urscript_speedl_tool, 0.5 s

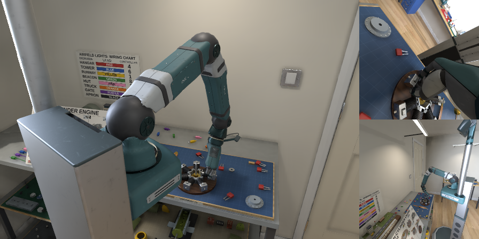R 122 729 887, -13 96 24, -28 20 -94, 11, tips 17 29 124, 17 65 126, 7 45 62. Base. Camera 794, 0 47 89, 100 1 0

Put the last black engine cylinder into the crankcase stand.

speedl(in_tool([0.004, 0.002, 0.008, 0.00, 0.00, 0.00]), a=5)
rq_move(255)
set_thumb([0.000, 0.000, 0.000])
set_index([0.000, 0.000, 0.000])
set_middle([0.000, 0.000, 0.000])
set_base([0.000, 0.000, 0.000])
